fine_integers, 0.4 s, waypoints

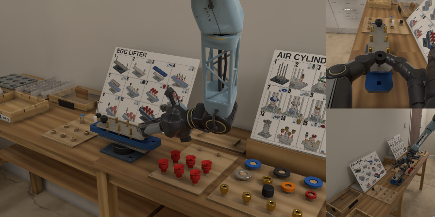R 602 -101 902, 10 92 -37, 100 -9 2, 13, tips 0 -20 176, 30 103 174, 0 16 178, -30 95 176. Base. Camera -279 -722 1381, 79 50 -36, 53 -85 -1
60246,-10129,90177,-15642,-14417,-10754,1259,0,-1999,17634,3034,10273,17355,0,1590,17840,-3034,9545,17588,0,0,0

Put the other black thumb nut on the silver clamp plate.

60210,-10233,89826,-15646,-14417,-10754,28,0,-1267,17386,3034,10767,17020,0,582,17496,-3034,9545,17585,-4,0,2
